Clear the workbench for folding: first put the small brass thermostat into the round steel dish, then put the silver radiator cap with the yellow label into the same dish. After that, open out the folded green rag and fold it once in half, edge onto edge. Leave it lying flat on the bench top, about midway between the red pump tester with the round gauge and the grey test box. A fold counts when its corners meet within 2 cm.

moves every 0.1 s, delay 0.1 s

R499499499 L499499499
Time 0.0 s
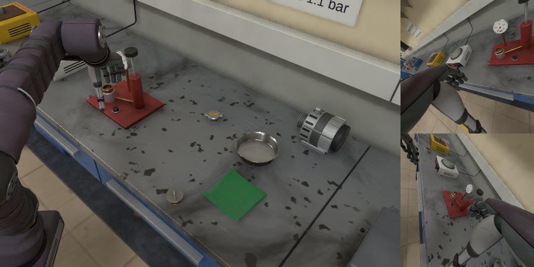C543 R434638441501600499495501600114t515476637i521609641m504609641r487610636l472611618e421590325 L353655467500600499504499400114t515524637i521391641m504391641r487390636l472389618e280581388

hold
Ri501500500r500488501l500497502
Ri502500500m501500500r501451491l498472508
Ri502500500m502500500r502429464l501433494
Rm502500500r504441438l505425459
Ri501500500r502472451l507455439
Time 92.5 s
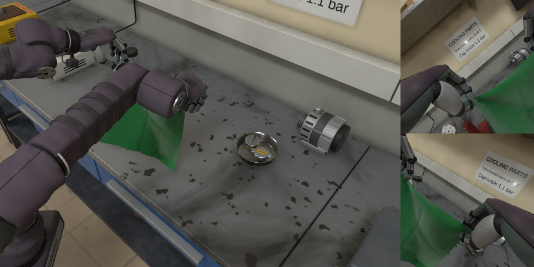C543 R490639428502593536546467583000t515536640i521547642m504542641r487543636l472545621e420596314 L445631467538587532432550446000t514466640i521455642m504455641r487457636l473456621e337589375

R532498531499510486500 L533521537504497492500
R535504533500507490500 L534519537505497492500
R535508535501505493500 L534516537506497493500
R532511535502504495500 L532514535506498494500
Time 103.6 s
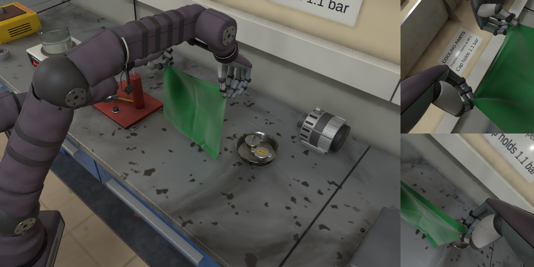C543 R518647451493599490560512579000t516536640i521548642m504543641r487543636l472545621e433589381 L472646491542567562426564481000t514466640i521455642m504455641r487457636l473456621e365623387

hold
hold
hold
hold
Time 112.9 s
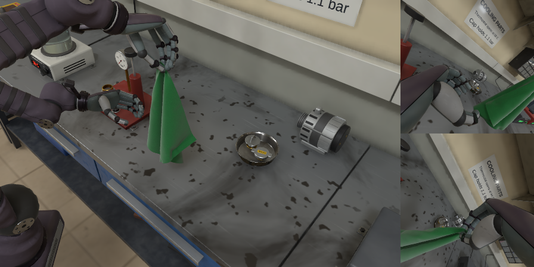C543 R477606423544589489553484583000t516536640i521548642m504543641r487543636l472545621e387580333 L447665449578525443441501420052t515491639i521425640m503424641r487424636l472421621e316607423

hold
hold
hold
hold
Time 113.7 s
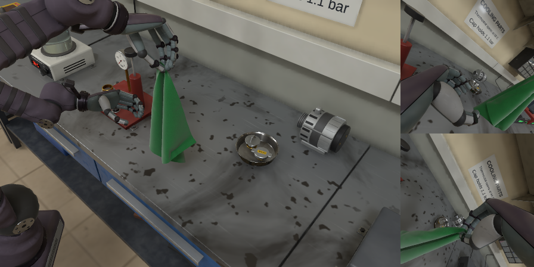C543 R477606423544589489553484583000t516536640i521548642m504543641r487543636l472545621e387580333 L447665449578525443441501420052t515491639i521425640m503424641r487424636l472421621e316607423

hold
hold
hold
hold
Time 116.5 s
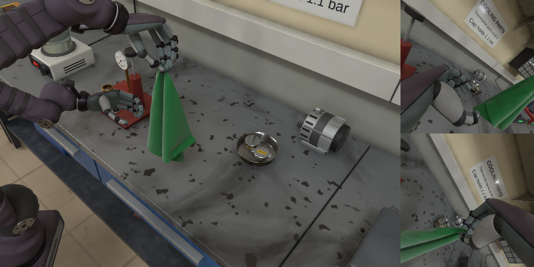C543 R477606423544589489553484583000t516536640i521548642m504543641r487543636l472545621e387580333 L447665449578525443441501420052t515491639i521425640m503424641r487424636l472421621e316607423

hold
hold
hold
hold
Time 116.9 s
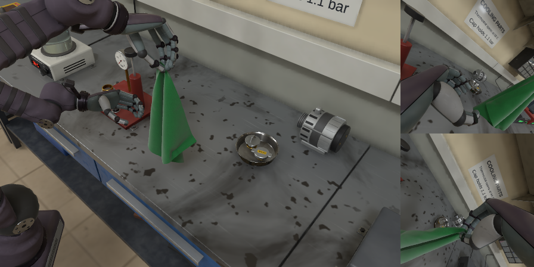C543 R477606423543589489553484583000t516536640i521548642m504543641r487543636l472545621e387580333 L447665449578525443441501420052t515491639i521425640m503424641r488424636l472421621e316607423

hold
hold
hold
hold
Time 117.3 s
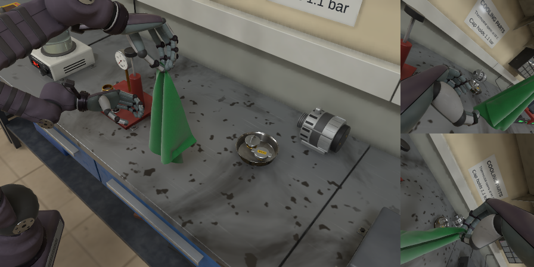C543 R477606423543589489553484583000t516536640i521548642m504543641r487543636l472545621e387580333 L447665449578525443441501420052t515491639i521425640m503424641r487424636l472421621e316607423

hold
hold
hold
hold
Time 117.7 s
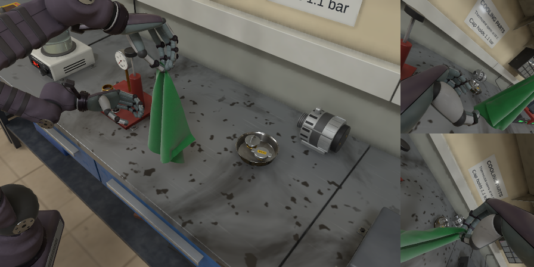C543 R477606423544589489553484583000t516536640i521548642m504543641r487543636l472545621e387580333 L447665449578525443441501420052t515491639i521425640m503424641r487424636l472421621e316607423

hold
hold
hold
hold
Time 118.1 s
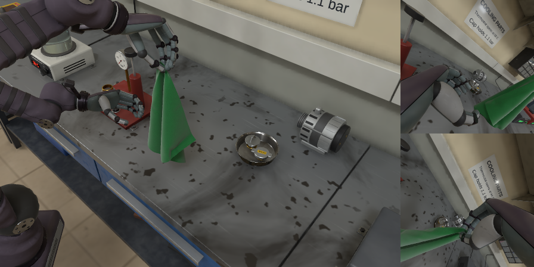C543 R477606423544589489553484583000t516536640i521548642m504543641r487543636l472545621e387580333 L447665449578525443441501420052t515491639i521425640m503424641r487424636l472421621e316607423

hold
hold
hold
hold
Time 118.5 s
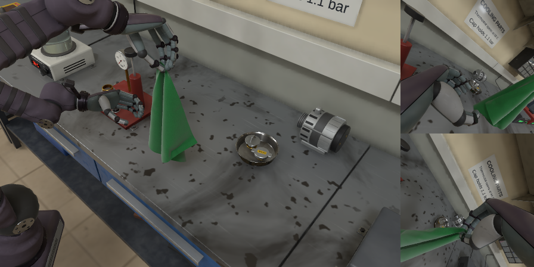C543 R477606423544589489553484583000t516536640i521548642m504543641r487543636l472545621e387580333 L447665449578525443441501420052t515491639i521425640m503424641r487424636l472421621e316607423

hold
hold
hold
hold
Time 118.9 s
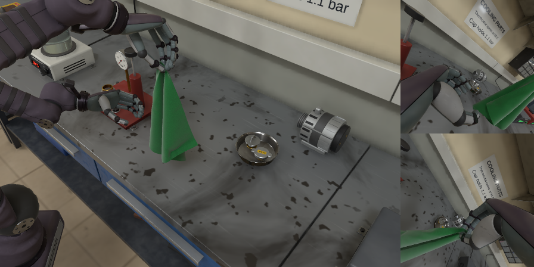C543 R477606423544589489553484583000t516536640i521548642m504543641r487543636l472545621e387580333 L447665449578525443441501420052t515491639i521425640m503424641r487424636l472421621e316607423

hold
hold
hold
hold
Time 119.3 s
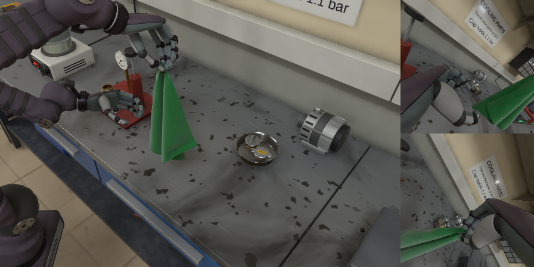C543 R477606423544589489553484583000t516536640i521548642m504543641r487543636l472545621e387580333 L447665449578525443441501420052t515491639i521425640m503424641r488424636l472421621e316607423

hold
hold
hold
hold
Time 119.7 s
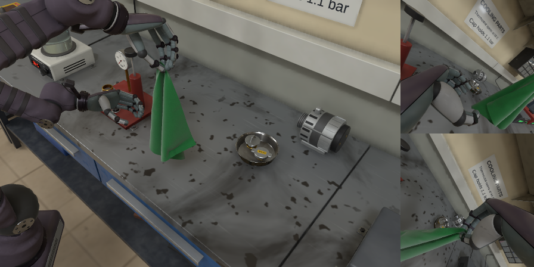C543 R477606423544589489553484583000t516536640i521548642m504543641r487543636l472545621e387580333 L447665449578525443441501420052t515491639i521425640m503424641r487424636l472421621e316607423

hold
hold
hold
hold
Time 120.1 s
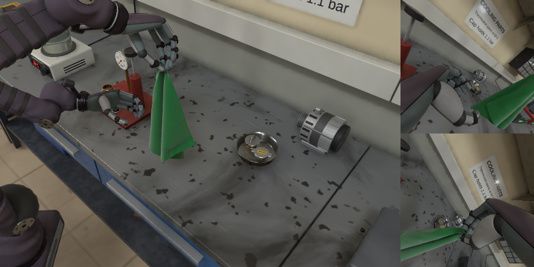C543 R477606423544589489553484583000t516536640i521548642m504543641r487543636l472545621e387580333 L447665449578525443441501420052t515491639i521425640m503424641r487424636l472421621e316607423

hold
hold
hold
hold
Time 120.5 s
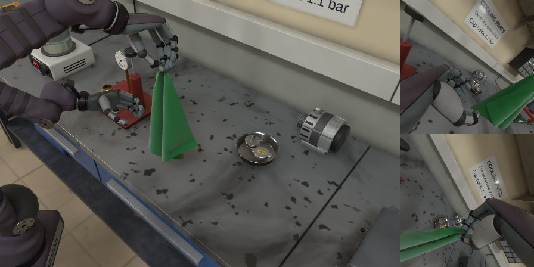C543 R477606423544589489553484583000t516536640i521548642m504543641r487543636l472545621e387580333 L447665449578525443441501420052t515491639i521425640m503424641r487424636l472421621e316607423

hold
hold
hold
hold
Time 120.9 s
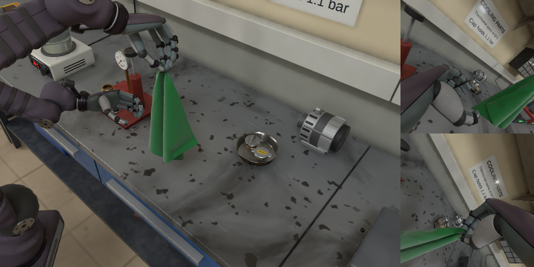C543 R477606423544589489553484583000t516536640i521548642m504543641r487543636l472545621e387580333 L447665449578525443441501420052t515491639i521425640m503424641r487424636l472421621e316607423

R498499499500497500500 L499499498500501500500
R497499499500494500500 L499499497500502500500
R496499499500490500500 L498499496500503500500
R495499498501487500500 L497499494500504500500
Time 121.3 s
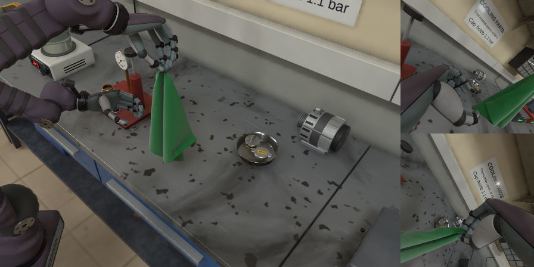C543 R477606423544589491548485586000t516536640i521548642m504543641r487543636l472545621e388580332 L447665448577525441439500421052t515491639i521425640m503424641r487424636l472421621e316608424

R494499498501484500500 L496499494500505499500
R494499498501482500500 L496500493499506499500
R493498499500481500500 L495500494499507499500
R494498499500480500500 L495499493499507499500
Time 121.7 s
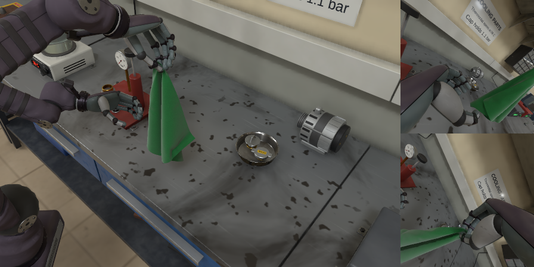C543 R475606424545589501531484594000t516536640i521548642m504543641r487543636l472545621e393583325 L445665446573524436434500425052t515491639i521425640m503424641r487424636l472421621e314610426

R494498498500480500500 L495500493499507499500
R494498498500480500500 L495500493499507499500
R493498498501480500500 L496500492499507499500
R493498498501480500500 L495500493500506499500
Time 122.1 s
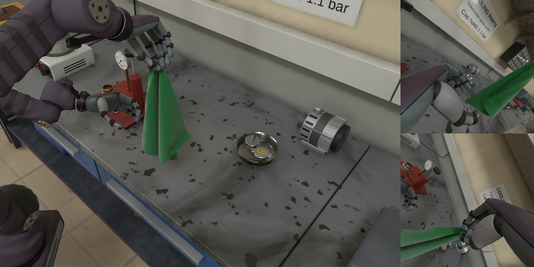C543 R473606424544589511509484598000t516537640i521548642m504543641r487543636l472545621e401587319 L444665444568523431429500430052t515491639i521425640m503424641r488424636l472421621e313612428

R494498498500480500500 L495500493500506499500
R495499498500480500500 L495500493499507499500
R495499499500480500500 L496500493499507499500
R494499499500480500500 L497500493499507499500
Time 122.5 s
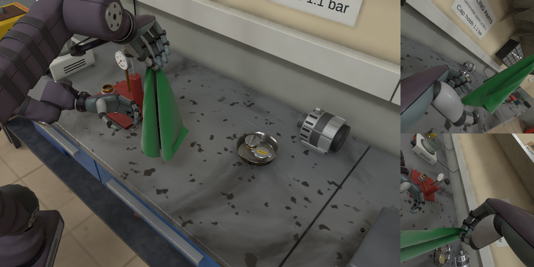C543 R472606424540589521486484598000t516537640i521548642m504543641r487543636l472545621e410591315 L442666442563522426424500435052t515491639i521425640m503424641r487424636l472421621e313614429

R494498499500481500500 L497499493499507499500
R495498498500481501500 L496499494499506500500
R496499498500483501500 L495500494500506500500
R496499498500485500500 L496500495500505500500
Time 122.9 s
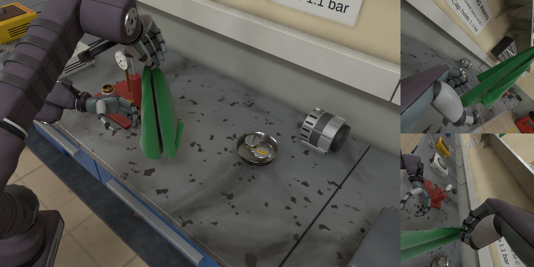C543 R470606425535589529465484592000t516537640i521548642m504543641r487543636l472545621e419595314 L441666440558521421419500441052t515491639i521425640m503424641r487424636l472421621e314615430

R496499499500488500500 L497500495500504499500
R497499499500491500500 L498500496500503499500
R498500499500494501500
hold
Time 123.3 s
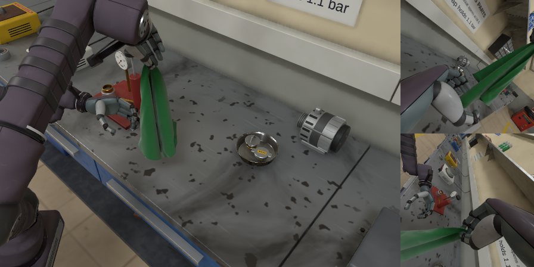C543 R469606425531589533455484588000t516537640i521548642m504543641r487543636l472545621e424597314 L441666438555521419417501444052t515491639i521425640m503424641r487424636l472421621e315616430

hold
hold
hold
hold
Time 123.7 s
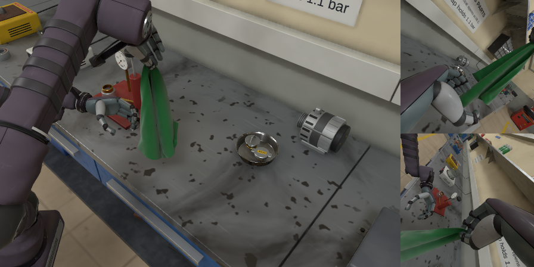C543 R469606425530590533454483587000t516537640i521548642m504543641r487543636l472545621e424598314 L441666438554521419417501444052t515491639i521425640m503424641r487424636l472421621e315616430

hold
hold
hold
hold
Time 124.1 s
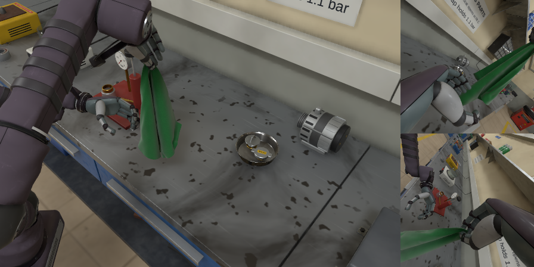C543 R469606425530590533454483587000t516537640i521548642m504543641r487543636l472545621e424598314 L441666438554521419417501444052t515491639i521425640m503424641r487424636l472421621e315616430

hold
hold
hold
hold
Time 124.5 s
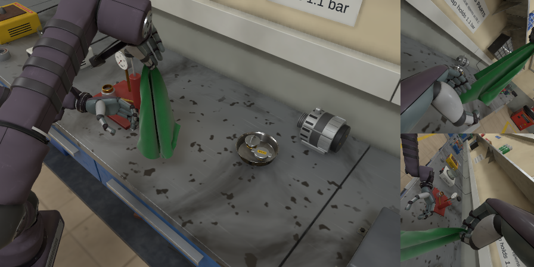C543 R469606425530590533454483587000t516537640i521548642m504543641r487543636l472545621e424598314 L441666438554521419417501444052t515491639i521425640m503424641r487424636l472421621e315616430

hold
hold
hold
hold
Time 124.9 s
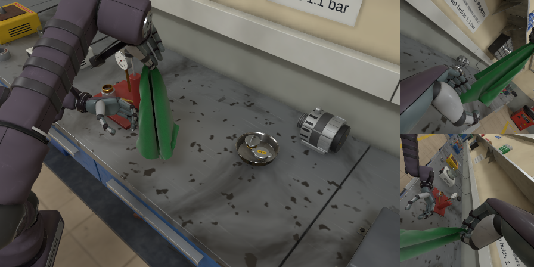C543 R469606425530590533454483587000t516537640i521548642m504543641r487543636l472545621e424598314 L441666438554521419417501444052t515491639i521425640m503424641r487424636l472421621e315616430

hold
hold
hold
hold
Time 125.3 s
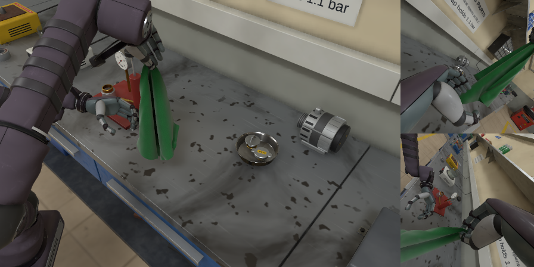C543 R469606425530590533454483587000t516537640i521548642m504543641r487543636l472545621e424598314 L441666438554521419417501444052t515491639i521425640m503424641r487424636l472421621e315616430

hold
hold
hold
hold
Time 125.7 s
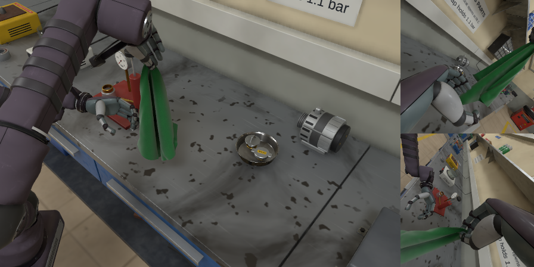C543 R469606425530590533454483587000t516537640i521548642m504543641r487543636l472545621e424598314 L441666438554521419417501444052t515491639i521425640m503424641r487424636l472421621e315616430

hold
hold
hold
hold
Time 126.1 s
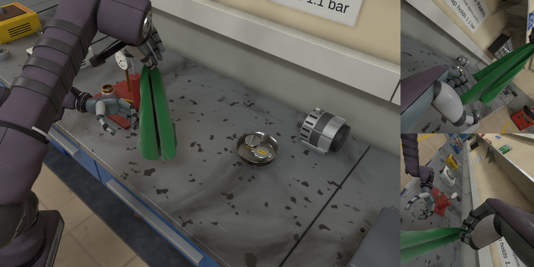C543 R469606425530590533454483587000t516537640i521548642m504543641r487543636l472545621e424598314 L441666438554521419417501444052t515491639i521425640m503424641r487424636l472421621e315616430

hold
hold
hold
hold
